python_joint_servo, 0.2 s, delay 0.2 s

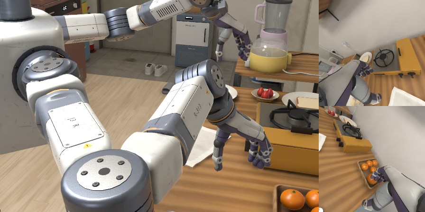R joints 101 98 -94 140 65 -72 54, 398 -366 196, 0 0 -100, 99 -14 0, 67, tips 15 6 125, 21 87 125, 4 88 125, -12 88 122, -28 93 108. L joints 85 12 -62 78 51 -90 44, 657 -6 285, 0 0 -100, -98 21 0, 67, tips 15 -6 125, 21 -87 125, 4 -88 125, -12 -89 122, -28 -93 108. Torso joints 595. Base. Camera -78 -894 643, 43 80 -42, 88 -47 2
right.servo_j([1.756, 1.711, -1.639, 2.441, 1.134, -1.258, 0.937])
right.gripper.move(0.067)
right.move_thumb(0.015, 0.006, 0.125)
right.move_index(0.021, 0.087, 0.125)
right.move_middle(0.004, 0.088, 0.125)
right.move_ring(-0.012, 0.088, 0.122)
right.move_little(-0.028, 0.093, 0.108)
left.servo_j([1.487, 0.209, -1.080, 1.361, 0.895, -1.566, 0.763])
left.gripper.move(0.067)
left.move_thumb(0.015, -0.006, 0.125)
left.move_index(0.021, -0.087, 0.125)
left.move_middle(0.004, -0.088, 0.125)
left.move_ring(-0.012, -0.089, 0.122)
left.move_little(-0.028, -0.093, 0.108)
torso.move(0.595)
base.move(0.000, 0.000, 0.000)

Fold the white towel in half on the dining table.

right.servo_j([1.758, 1.171, -1.703, 2.481, 1.009, -1.640, 1.711])
right.gripper.move(0.046)
right.move_thumb(0.015, 0.017, 0.125)
right.move_index(0.021, 0.077, 0.125)
right.move_middle(0.004, 0.078, 0.125)
right.move_ring(-0.012, 0.077, 0.122)
right.move_little(-0.027, 0.080, 0.110)
left.servo_j([1.347, 0.292, -1.060, 1.362, 1.034, -1.332, 0.328])
left.gripper.move(0.046)
left.move_thumb(0.015, -0.016, 0.125)
left.move_index(0.021, -0.077, 0.125)
left.move_middle(0.004, -0.079, 0.125)
left.move_ring(-0.012, -0.077, 0.122)
left.move_little(-0.027, -0.081, 0.110)
